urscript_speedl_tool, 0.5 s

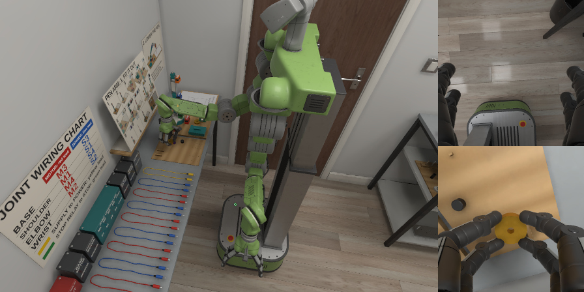R -236 1013 1041, -1 100 0, -51 -1 -86, 19, tips 19 -18 146, 18 18 145, -18 17 146, -18 -17 145. L 132 1060 395, -8 94 -34, -97 0 24, 126, tips 18 74 147, 18 -74 147, -18 -74 147, -18 74 147. Base. Camera 1082, 3 71 71, 100 -4 0

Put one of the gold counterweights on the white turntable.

speedl(in_tool([-0.122, -0.169, -0.052, -0.01, 0.01, 1.08]), a=5) # right
rq_move(246) # right
set_thumb([0.000, 0.000, 0.000]) # right
set_index([0.000, 0.000, 0.000]) # right
set_middle([0.000, 0.000, 0.000]) # right
set_ring([0.000, 0.000, 0.000]) # right
speedl(in_tool([0.000, 0.000, 0.000, 0.00, 0.00, 0.00]), a=5) # left
rq_move(0) # left
set_thumb([0.000, 0.000, 0.000]) # left
set_index([0.000, 0.000, 0.000]) # left
set_middle([0.000, 0.000, 0.000]) # left
set_ring([0.000, 0.000, 0.000]) # left
set_base([0.000, 0.000, 0.000])
